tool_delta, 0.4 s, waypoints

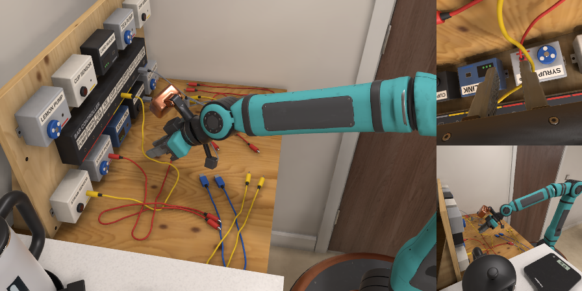R -161 653 759, -76 60 25, -32 -1 -95, 26. Camera 738, -1 65 76, 100 1 0

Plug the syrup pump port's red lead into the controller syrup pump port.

R499482487544499533500
